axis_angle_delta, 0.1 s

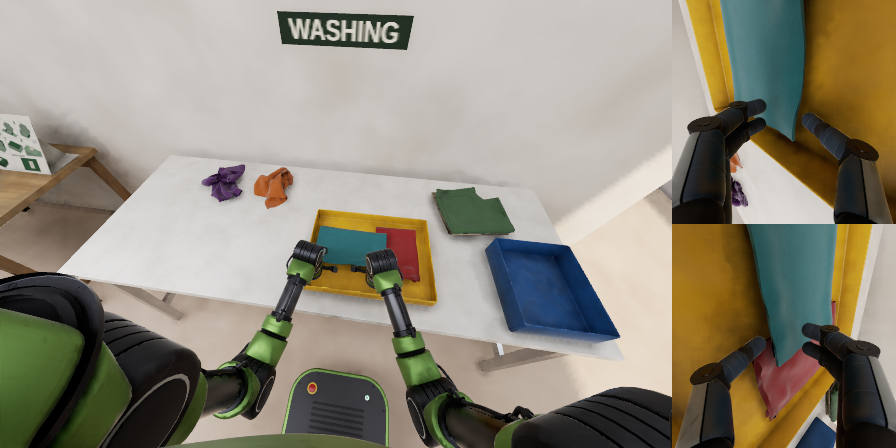R 550 -76 56, 70 -2 -72, 72 -2 70, 39, tips 0 -29 146, 12 28 147, -12 28 146. L 554 132 45, 69 -7 -72, -71 8 -70, 39, tips 0 29 145, 12 -28 146, -12 -27 147. Base. Head 8 52. Camera 107 11 861, 61 9 -79, 14 -99 0

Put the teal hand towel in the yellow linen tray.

right position: -0.8 0.0 0.9; rotation: -0.12 0.99 0.06 0.1; gripper: 3.2; thumb: 0.0 0.3 0.0; index: 0.0 -0.2 0.0; middle: 0.0 -0.2 0.0
left position: -0.7 0.0 1.0; gripper: 3.3; thumb: 0.0 -0.2 0.0; index: 0.0 0.2 0.0; middle: 0.0 0.2 0.0
base: 0.0 0.0 0.0
